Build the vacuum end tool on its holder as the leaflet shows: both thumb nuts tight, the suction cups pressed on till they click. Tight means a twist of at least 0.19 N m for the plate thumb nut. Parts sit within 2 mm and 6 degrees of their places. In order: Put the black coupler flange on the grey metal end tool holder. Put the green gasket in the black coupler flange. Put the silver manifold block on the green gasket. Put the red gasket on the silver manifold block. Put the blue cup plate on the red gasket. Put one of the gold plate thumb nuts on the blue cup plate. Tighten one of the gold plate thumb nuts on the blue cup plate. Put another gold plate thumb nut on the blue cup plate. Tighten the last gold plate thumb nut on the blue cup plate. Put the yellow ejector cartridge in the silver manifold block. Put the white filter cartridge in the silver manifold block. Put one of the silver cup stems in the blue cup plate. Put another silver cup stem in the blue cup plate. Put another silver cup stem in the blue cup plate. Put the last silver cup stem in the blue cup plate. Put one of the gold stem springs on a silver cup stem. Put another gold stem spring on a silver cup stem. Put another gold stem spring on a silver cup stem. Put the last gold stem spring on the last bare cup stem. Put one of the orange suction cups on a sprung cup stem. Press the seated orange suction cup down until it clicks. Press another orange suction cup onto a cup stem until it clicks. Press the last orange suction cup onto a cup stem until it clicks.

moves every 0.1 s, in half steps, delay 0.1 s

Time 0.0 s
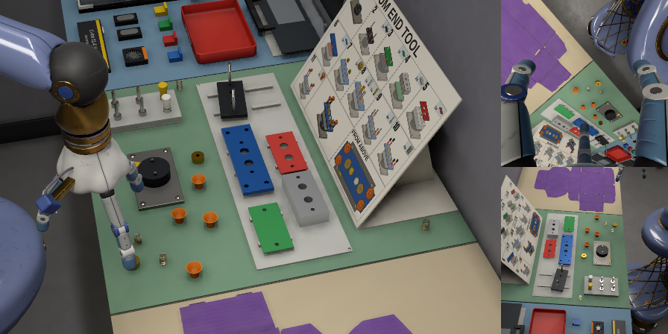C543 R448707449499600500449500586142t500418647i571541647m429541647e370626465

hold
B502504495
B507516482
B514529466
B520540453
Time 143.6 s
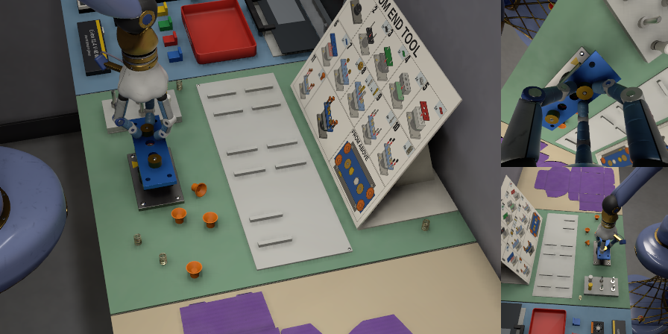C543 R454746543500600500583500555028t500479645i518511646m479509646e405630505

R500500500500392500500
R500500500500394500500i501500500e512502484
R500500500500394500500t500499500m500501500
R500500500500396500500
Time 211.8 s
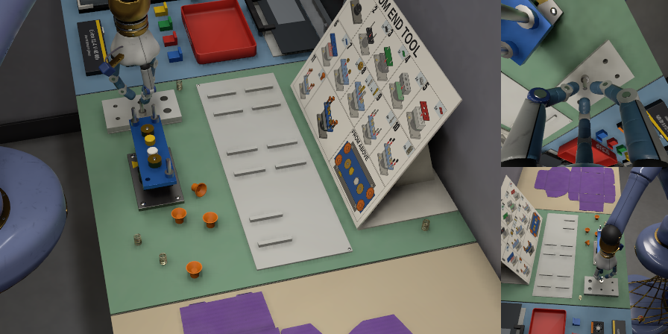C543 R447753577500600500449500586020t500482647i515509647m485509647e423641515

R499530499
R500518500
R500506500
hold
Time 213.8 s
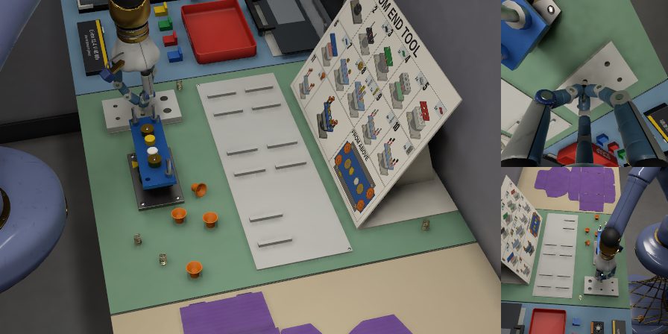C543 R447754576500600500449500586004t500490646i508504646m491505646e424642516

R500426479500506500500
R501416463499508501500
R503422443497510500500
R507438428499510499500
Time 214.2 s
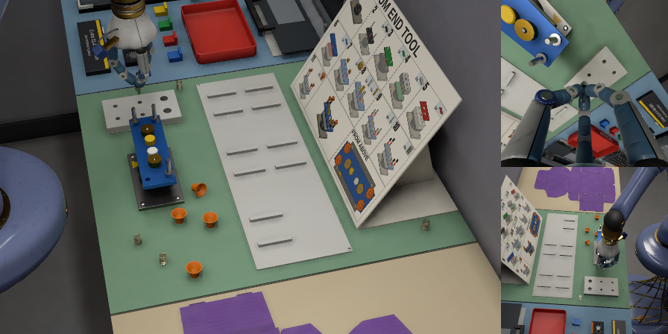C543 R447737570500600500454500589004t500490646i508504646m491505646e414635509

R510456415499510499500
R512472407497510500500
R513482403499510501500
R514488399499510499500
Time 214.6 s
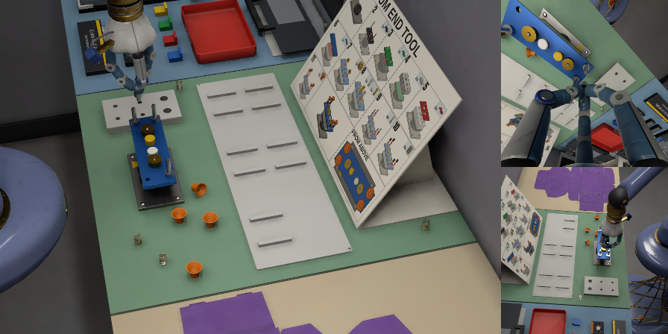C543 R450728548501600500461500592004t500490646i508504646m491505646e394627501

R515492397499510499500
R516496403497510500500
R516502406497510500500
R513512409497510497500
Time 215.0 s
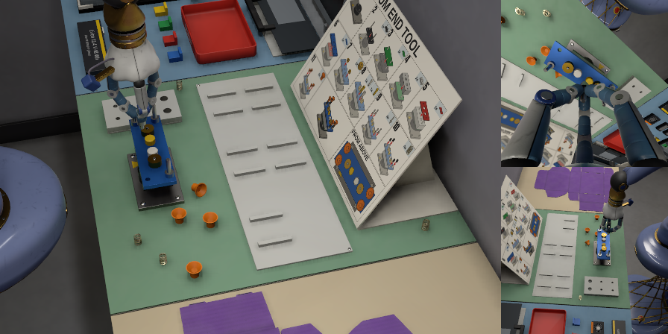C543 R453727529502600500468501595004t500490646i508504646m491505646e386626500

R510534427497510497500
R508552447497508500500
R506552470i495496497m507496496
R501538490499502499500
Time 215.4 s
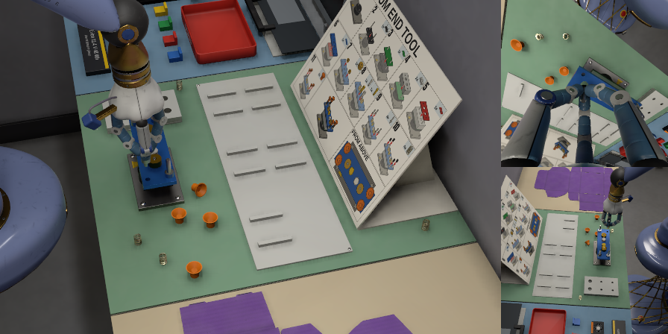C543 R455735515502600499474502597004t500490646i508504646m491505646e387626499

R499520499
hold
hold
hold
R499504501
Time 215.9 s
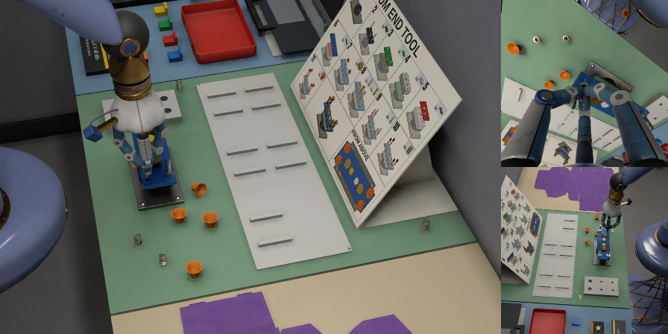C543 R455739514503600498475503597004t500490646i508504646m491505646e391627497

R499508501501500499500
R500510503
R499512501
hold
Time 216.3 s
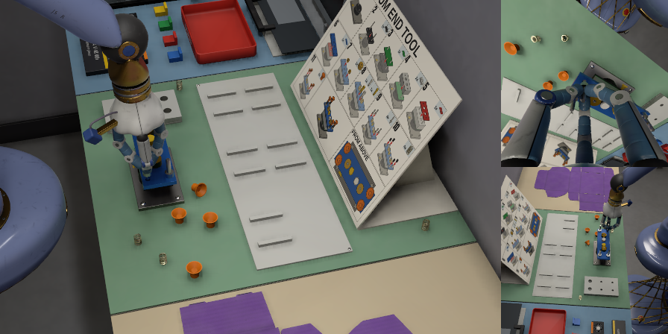C543 R454741514504600499474502597004t500490646i508504646m491505646e392627497

Ri494497497m506495496
hold
hold
R500506500i496498498m505496497
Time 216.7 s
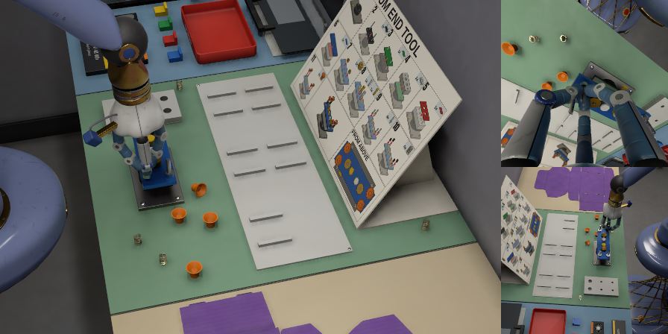C543 R454742514504600499475502597004t500489646i508504646m491505646e392627497

R500512500t500503499i498499499m503497498
R500508500t500501500i499500500m501499500
Rt500499500i501500500m499500500
Rt500499500i501500500m499501500
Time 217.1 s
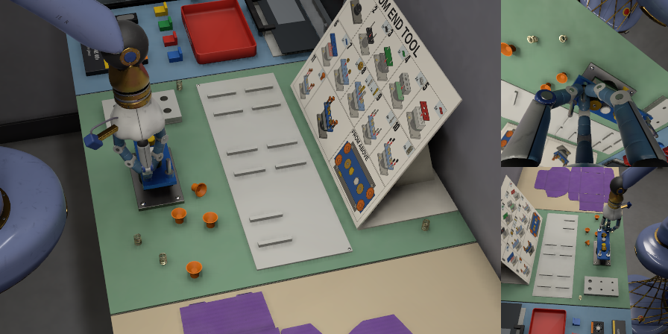C543 R454743514504600499475502597005t500489647i508505647m491505647e394627497

Rt500498499i502501499m499501499
Rt500498499m498501499
Rt500496500i504502500m497502500
hold
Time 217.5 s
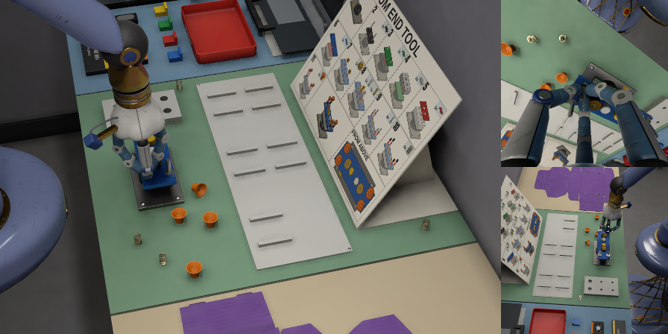C543 R454743515504600499475502597008t500487646i510505646m489506646e393627497

Ri504502500
R500492500i502502500
R501470501m499501500
R500452497t500497500i504502500m496502500
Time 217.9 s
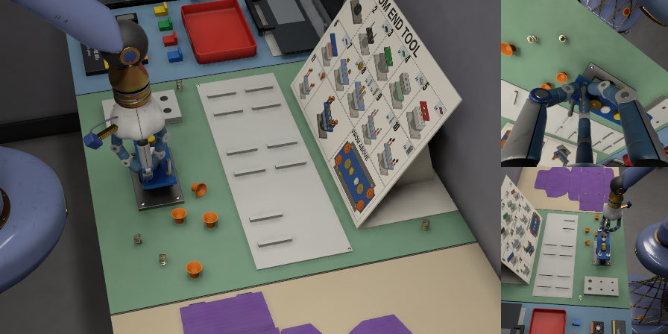C543 R454743515504600499475502597015t500484647i513507646m487508646e393627497

R497452486t500496500i504502500m496503500
R495468473500498503500
R491502459502498504500m498501500
R489530450
